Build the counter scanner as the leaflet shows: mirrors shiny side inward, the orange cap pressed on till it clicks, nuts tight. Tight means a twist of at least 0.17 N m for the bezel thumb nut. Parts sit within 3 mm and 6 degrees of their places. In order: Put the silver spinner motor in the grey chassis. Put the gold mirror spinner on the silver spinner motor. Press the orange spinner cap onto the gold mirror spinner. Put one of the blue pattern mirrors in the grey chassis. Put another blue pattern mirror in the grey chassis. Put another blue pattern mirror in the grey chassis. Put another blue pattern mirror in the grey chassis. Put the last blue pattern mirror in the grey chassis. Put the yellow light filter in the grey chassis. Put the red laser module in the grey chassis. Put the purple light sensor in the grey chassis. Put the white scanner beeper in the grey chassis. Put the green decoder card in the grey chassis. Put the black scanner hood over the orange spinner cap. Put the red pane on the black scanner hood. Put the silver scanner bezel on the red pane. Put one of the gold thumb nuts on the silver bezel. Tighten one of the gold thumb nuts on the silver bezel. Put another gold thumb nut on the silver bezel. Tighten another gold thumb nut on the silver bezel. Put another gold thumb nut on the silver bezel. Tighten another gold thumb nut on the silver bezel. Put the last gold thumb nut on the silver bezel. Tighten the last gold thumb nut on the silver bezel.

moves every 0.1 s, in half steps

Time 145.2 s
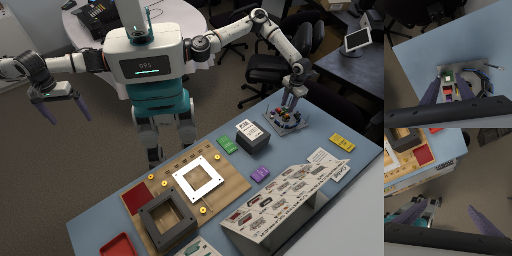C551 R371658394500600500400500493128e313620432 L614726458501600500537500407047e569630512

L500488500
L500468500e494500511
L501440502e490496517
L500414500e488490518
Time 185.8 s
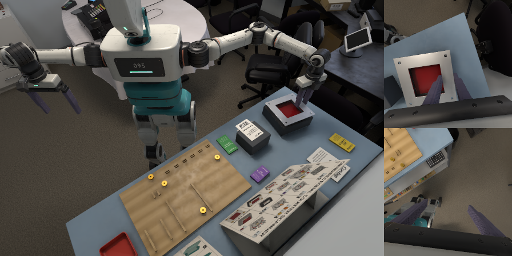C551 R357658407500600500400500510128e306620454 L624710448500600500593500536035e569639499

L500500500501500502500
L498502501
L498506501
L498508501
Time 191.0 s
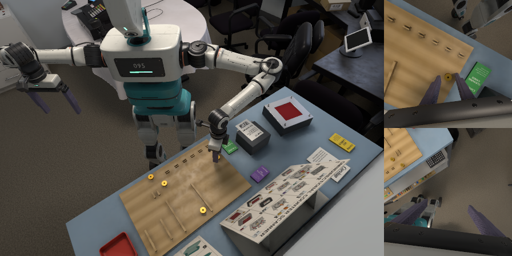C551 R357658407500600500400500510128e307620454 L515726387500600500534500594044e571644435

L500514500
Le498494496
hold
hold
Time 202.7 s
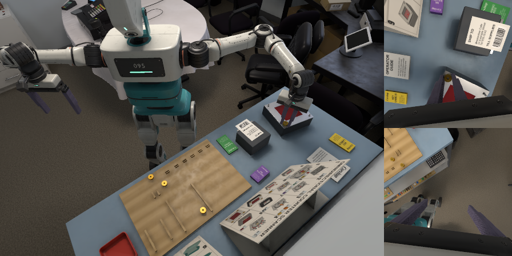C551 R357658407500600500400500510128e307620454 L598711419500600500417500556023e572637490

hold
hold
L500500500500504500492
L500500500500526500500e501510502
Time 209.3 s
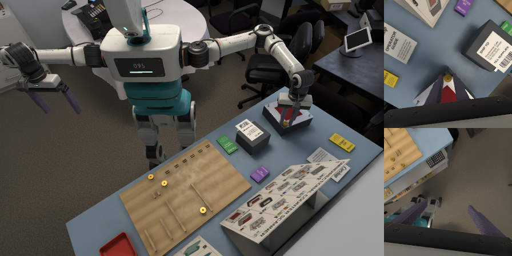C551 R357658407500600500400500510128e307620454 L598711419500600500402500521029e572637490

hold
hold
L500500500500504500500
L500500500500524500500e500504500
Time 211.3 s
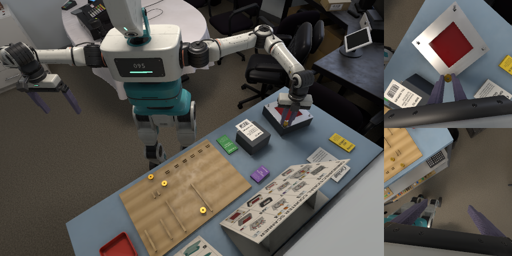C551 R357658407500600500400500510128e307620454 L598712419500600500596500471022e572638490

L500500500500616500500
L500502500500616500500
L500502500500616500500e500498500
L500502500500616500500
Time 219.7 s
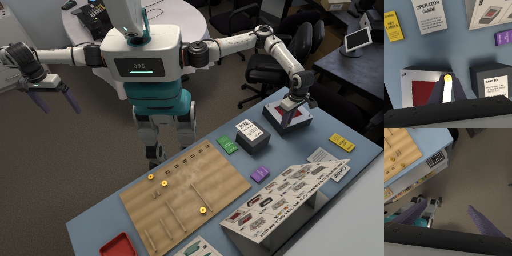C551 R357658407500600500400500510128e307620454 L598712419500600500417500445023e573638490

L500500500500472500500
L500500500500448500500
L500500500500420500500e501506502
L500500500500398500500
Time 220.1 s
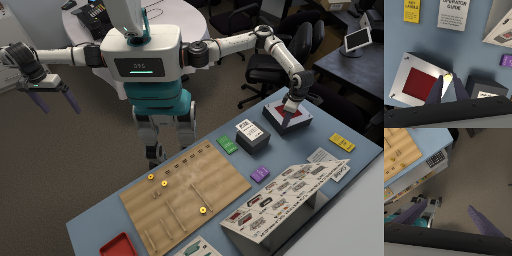C551 R357658407500600500400500510128e307620454 L598712419500600500451500413029e573638490

L500500500500386500500
L500500500500384500500e501502502
L500500500500384500500
L500500500500384500500
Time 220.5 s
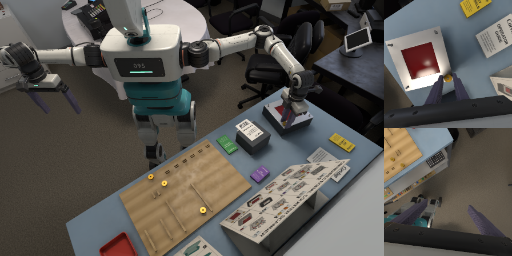C551 R357658407500600500400500510128e307620454 L598712419500600500526500403029e573638490

L500500500500386500500e501502502
L500498500499386498500
L500500500500384500500e500500500
L500500500500384500500
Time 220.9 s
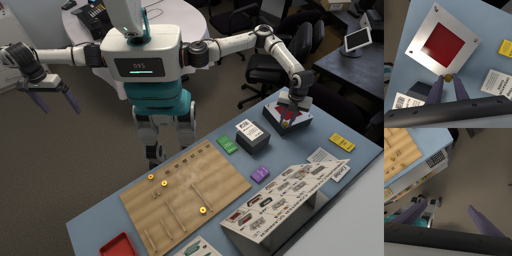C551 R357658407500600500400500510128e307620454 L598712420500600500591500458029e573638490

L500500500500384500500e501504502
L500500500500384500500
L500500500500384500500
L500500500499386498500e501504502
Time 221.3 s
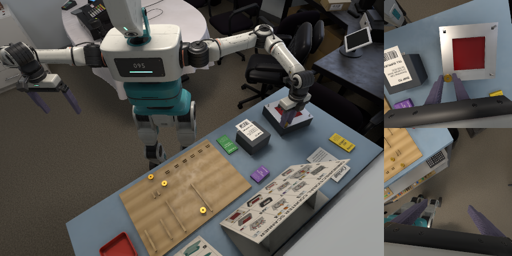C551 R357658407500600500400500510128e307620454 L598712420500600500585500552029e573638490

L499500498499386498500
L500500500500384500500
L500500500500384500500e501502502
L500500500500384500500
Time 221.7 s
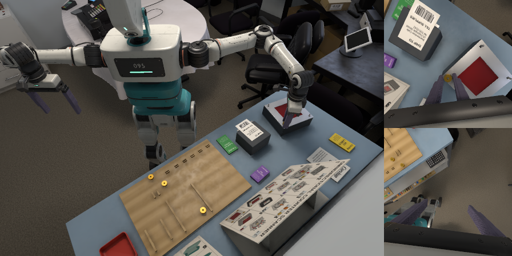C551 R357658407500600500400500510128e307620454 L598712419500600500514500599029e573638490

L500500500500384500500
L500500500500384500500e500498500
L500500500500386500500
L500500500500386500500e501506502
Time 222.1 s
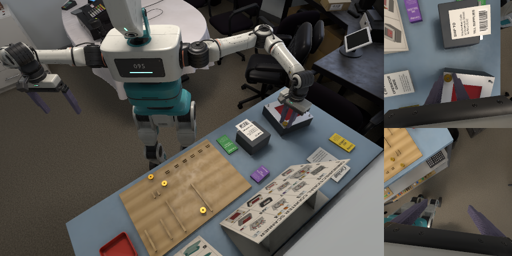C551 R357658407500600500400500510128e307621454 L598712419500600500433500575029e572638490

L500500500500384500500
L500500500500392500500
L500500500500434500500
L500500500500476500500
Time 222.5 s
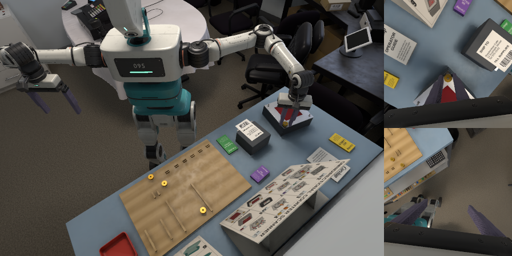C551 R357658407500600500400500510128e307620454 L598712419500600500403500523029e572637490

hold
hold
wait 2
L500500500500502500484
hold
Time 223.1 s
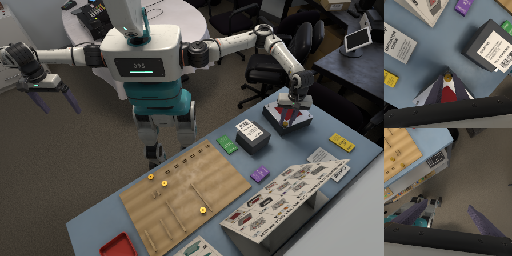C551 R357658407500600500400500510128e307620454 L598712420500600500402500521029e572637490

L500500500500500500500
hold
hold
hold
L500500500500512500500e501510502
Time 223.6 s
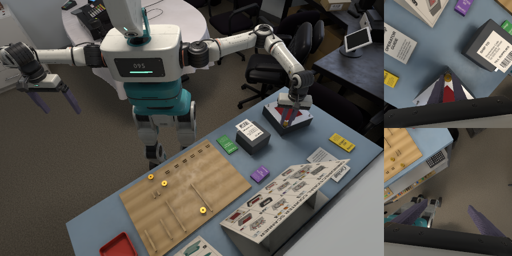C551 R357658407500600500400500510128e307620454 L598712419500600500402500521022e572637490

L500500500500536500500
L500500500500566500500
L500500500500594500500
L500500500500610500500e501504502
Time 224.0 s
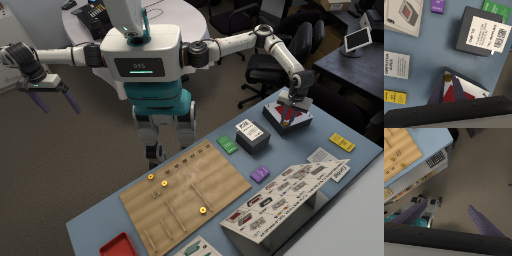C551 R357658407500600500400500510128e307620454 L598712419500600500423500563022e572638490

L500500500500614500500
L500500500500616500500
L500500500500616500500e500498500
L500500500500616500500
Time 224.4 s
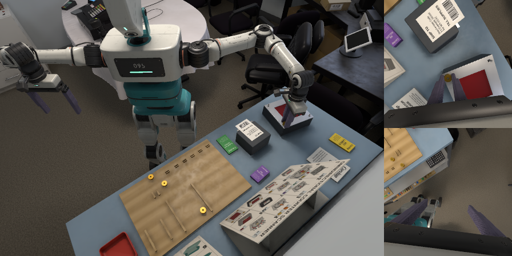C551 R357658407500600500400500510128e307620454 L598712419500600500499500600022e573638490

L500500500500616500500e501506502
L500500500500616500500
L500500500500616500500
L500500500500616500500e501504502
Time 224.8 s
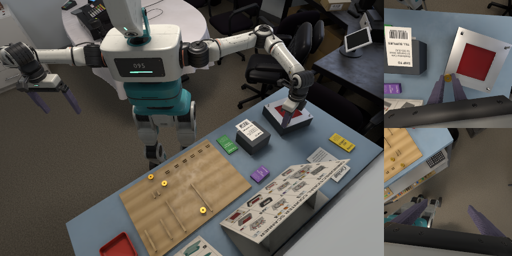C551 R357658407500600500400500510128e307620454 L598712419500600500576500565022e573638490

L500500500500616500500
L500500500500616500500
L500500500500616500500e501502502
L500500500500616500500
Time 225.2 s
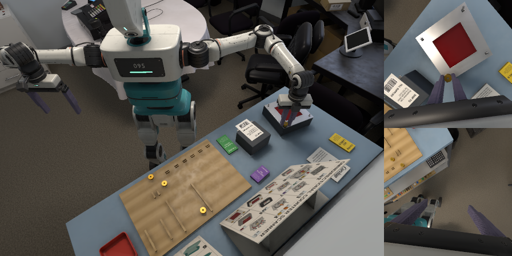C551 R357658407500600500400500510128e307620454 L598712419500600500598500483022e573638490

L500500500500616500500
L500500500500590500500e500498500
L500500500500542500500
hold
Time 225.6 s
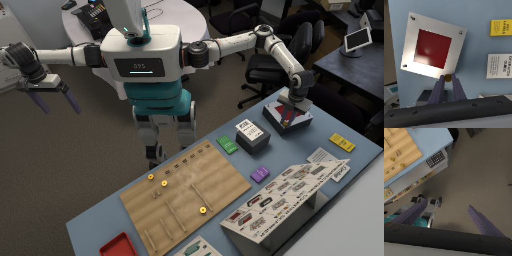C551 R357658407500600500400500510128e307621454 L598712419500600500570500428022e572638490

L500500500500502500500
hold
hold
L500500500500510500500
L500500500500524500500
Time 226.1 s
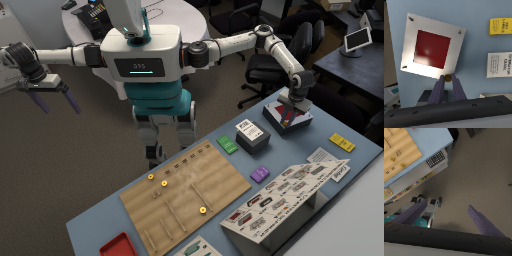C551 R357658407500600500400500510128e307620454 L598712419500600500567500426022e573638490

L500500500500538500500
L500500500500548500500e501506502
L500500500500552500500
L500500500500552500500
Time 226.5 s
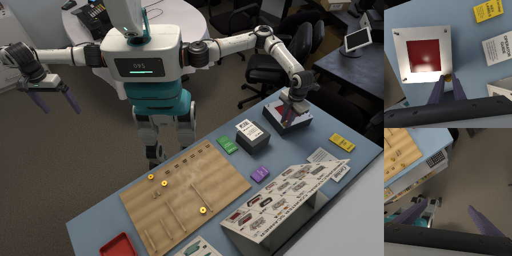C551 R357658407500600500400500510128e307620454 L598712419500600500540500408022e572638490

L500500500500552500500
L500500500500554500500
L500500500500554500500e501506502
L500500500500550500500
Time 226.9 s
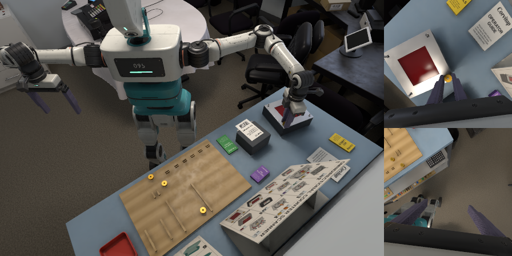C551 R357658407500600500400500510128e307620454 L598712419500600500502500400024e572638490

L500500500500532500500
hold
L500500500500504500500
hold
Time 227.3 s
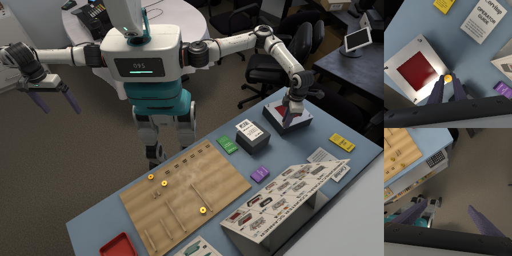C551 R357658407500600500400500510128e307620454 L598712419500600500488500401024e572638490

hold
L500500500500500500514
L500500500500500500510
hold
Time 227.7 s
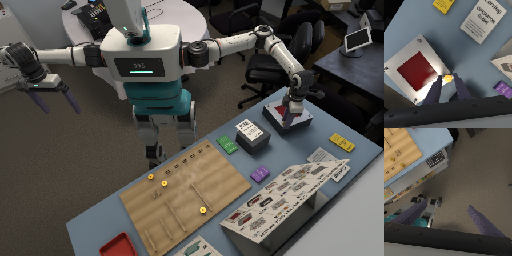C551 R357658407500600500400500510128e307620454 L598712419500600500488500401038e572638490

hold
L498496501
L497478497500498500500
L488460488500494500500
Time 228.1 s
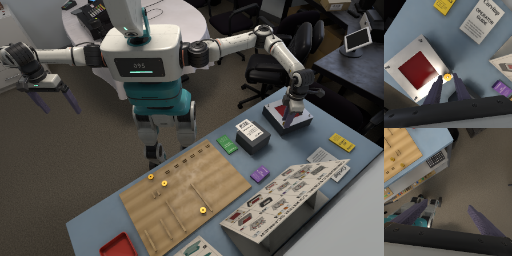C551 R357658407500600500400500510128e307620454 L598710419500600500488500401034e572638490

L457458460502484499500
L425468432502476499500
L408484415500474500500e518508434
L402496411500474500500
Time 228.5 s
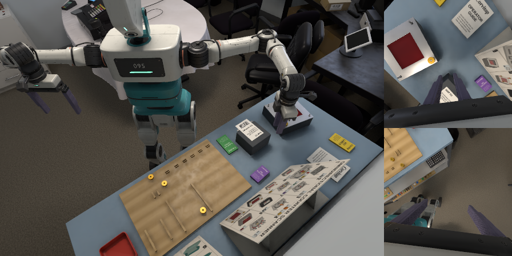C551 R357658407500600500400500510128e307620454 L584703406501600500504500400034e575638481

L402500411500474500500
L402502411499474503500
L401500410499474503500
L400500408498474501500
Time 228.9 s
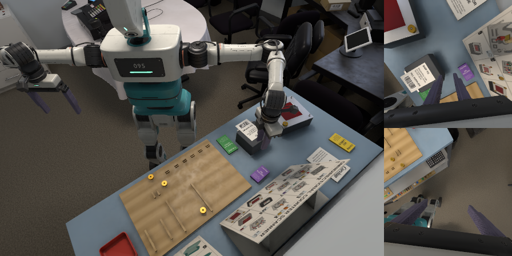C551 R357658407499600500400499510128e307620454 L559703384500600501526501403034e576639460

L401500410498474501500
L403500409498476501500
L403500409498476501500
L402500411498474501500e453498390
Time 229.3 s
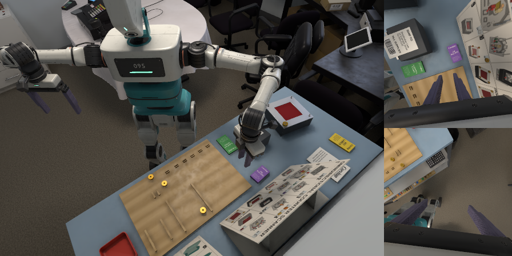C551 R357658407499600500400499510128e307620454 L538703364500600501544501410034e570640435

L402500411498474501500e445494395
L401500410498476501500
L401500410498476501500
L403502409497474499500
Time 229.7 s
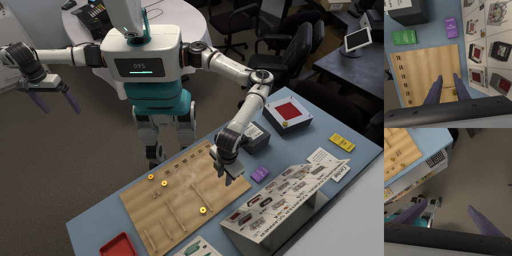C551 R357658407499600500400499510128e307620454 L516703344500600501560501420034e555640411

L405510410497474499500
L409526415498474501500
L428560433498480501500
L449588452497488499500
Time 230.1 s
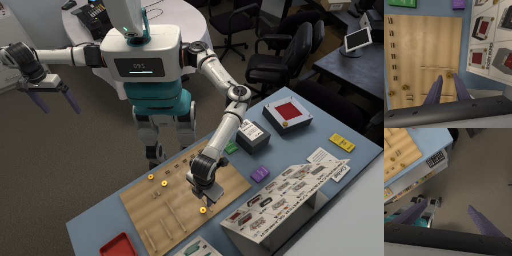C551 R357658407499600500400499510128e307620454 L499710329500600501572501431034e533642395

L476582473
L493560490
L503532497
hold
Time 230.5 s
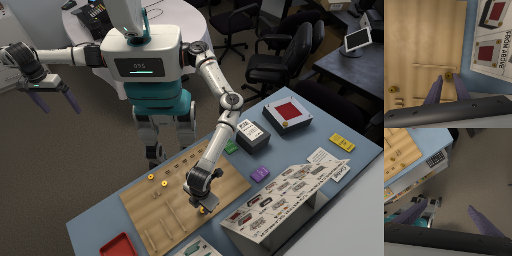C551 R357658407499600500400500510128e307620454 L495723326500600501573500432034e527648393

hold
hold
hold
hold
L503510501
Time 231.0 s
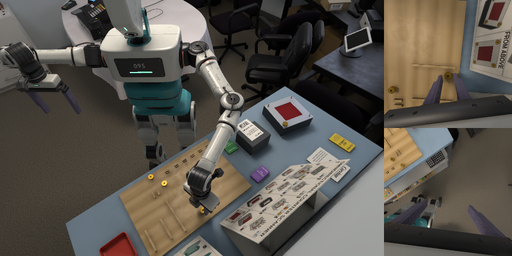C551 R357658407500600500400500510128e307620454 L496723325500600500573500432034e527648393

L503520501
L503524501
L501522502
L500514500
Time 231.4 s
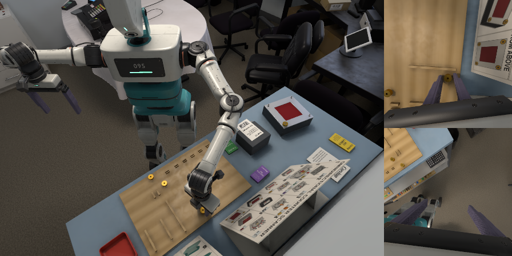C551 R357658407500600500400500510128e307620454 L496728326500600500573500432034e527650393

hold
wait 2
L498500501500500500477
hold
L500500500
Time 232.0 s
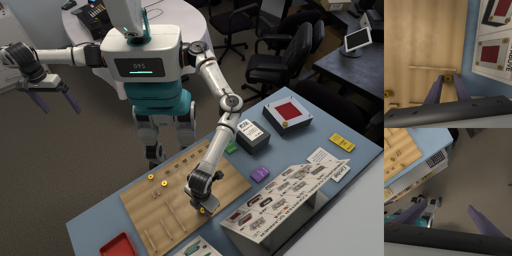C551 R357658407500600500400500510128e307620454 L496728326500600500573500432034e527651393

hold
hold
hold
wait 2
L500492500500498500500
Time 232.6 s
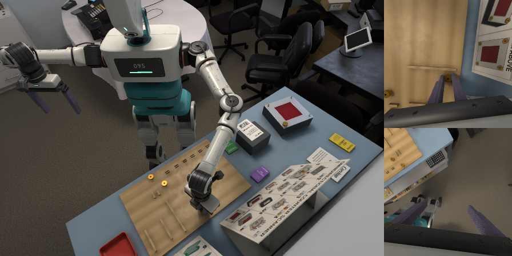C551 R357658407500600500400500510128e307620454 L496728326500600500573500432022e527651393

L501478502500490500500
L503458503500476500500
L507440506500460500500
L514432512501450502500
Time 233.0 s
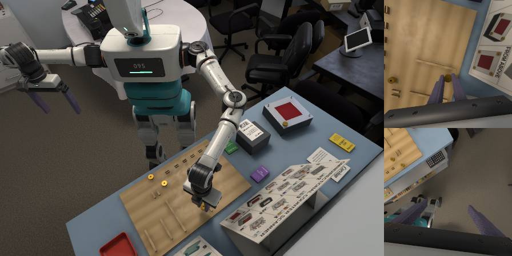C551 R357658407500600500400500510128e307620454 L497718327500600500587500450022e529647394

L522434517501444502500
L535444526500440500500
L549456538502438499500
L562470550503438501500
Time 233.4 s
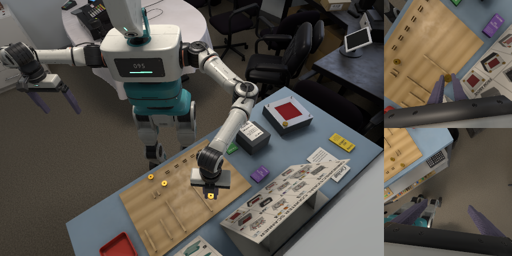C551 R357658407500600500400500510128e307620454 L506706333500600500600500494022e540642399

L573488558503438501500
L579498562502440499500
L579500564502440499500
L581500563502438499500e565494570
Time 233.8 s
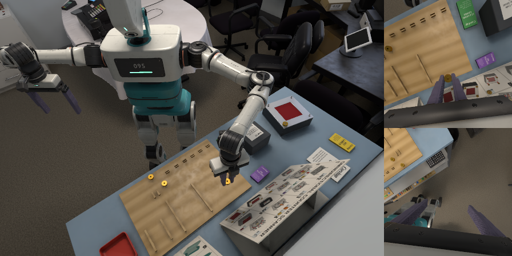C551 R357658407500600500400500510128e307620454 L523706347500600500592500539022e556642412

L581500563503438501500e560490575
L580500561501440502500
L580500561502440499500
L581500563502438499500
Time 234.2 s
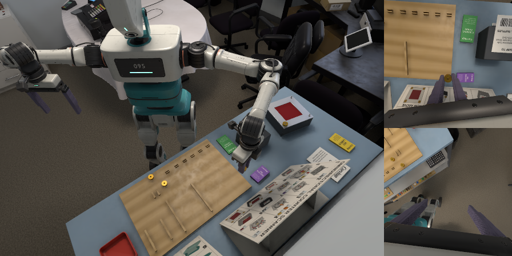C551 R357658407500600500400500510128e307621454 L541706361500600500564500577022e568640429

L579500564502438499500
L581500563502440499500
L581500563502440499500
L581500563500440500500
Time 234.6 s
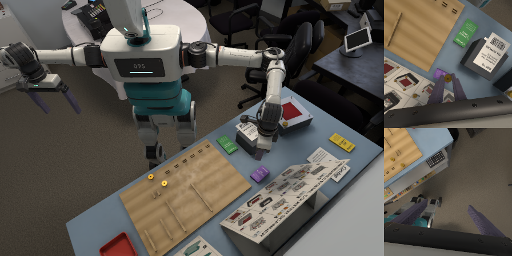C551 R357658407500600500400500510128e307621454 L559706375500600500522500597022e574640446

L581500563500440500500
L579500562502440499500
L580500561502440499500
L581500563502438499500
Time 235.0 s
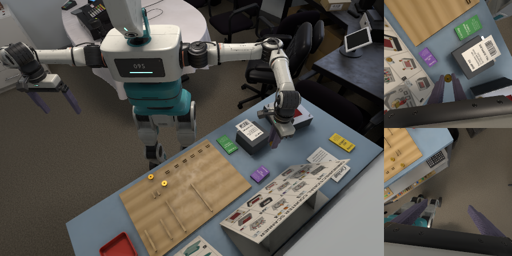C551 R357658407500600500400500510128e307621454 L577706389500600500476500597022e577638462

L581500563500438500500
L581500563500440500500
L581500563500440500500e497500549
L581500563502440499500e495506544
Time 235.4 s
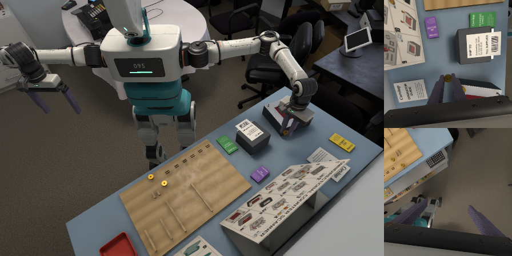C551 R357658407500600500400500510128e307620454 L594706403499600500435500576022e576637475

L581500563502440499500e494498533
L581500563502440499500e495494528
L580500561501440497500e495496524
L580500561501440497500e495498519
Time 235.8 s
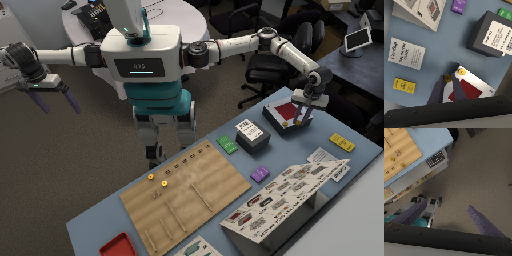C551 R357658407500600500400500510128e307621454 L612706417499600500408499538022e575637481

L578500560499440498500e497502514
L571502555500440500500
L558504545502442499500
L546506537501456497500
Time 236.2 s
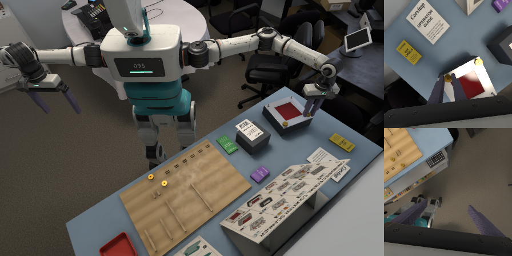C551 R357658407500600500400500510128e307620454 L626706428499600500400499495022e575637482

L538510529501480497500
L526508521
L512504508500500500500
hold
